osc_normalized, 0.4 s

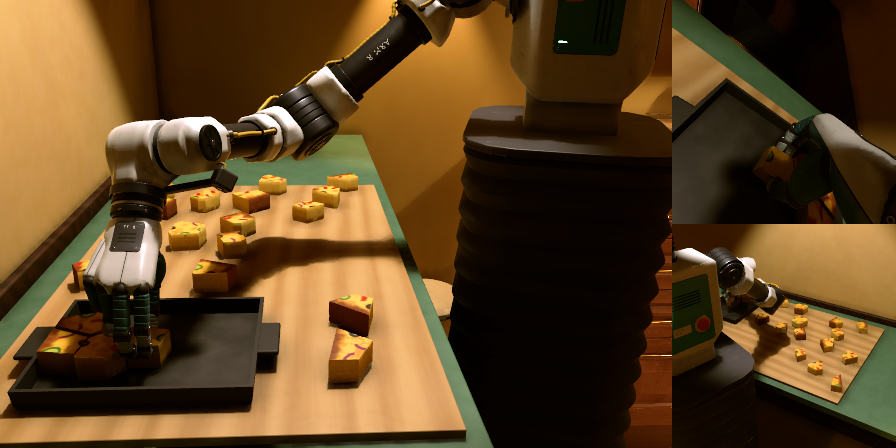R 488 -487 53, 0 -2 -100, 96 28 -1, 36, tips 16 20 125, 24 71 125, 7 71 125, -10 43 56, -22 41 51. Base. Camera 1040 -101 439, -90 -25 -36, -27 96 1

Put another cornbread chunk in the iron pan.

[0.001, 0.008, -0.017, -0.005, -0.001, 0.000, 0.56, 0.000, 0.000, 0.000, 0.000, 0.000, 0.000, 0.000, 0.000, 0.000, 0.000, 0.000, 0.000, 0.000, 0.000, 0.000, 0.000, 0.000, 0.000]
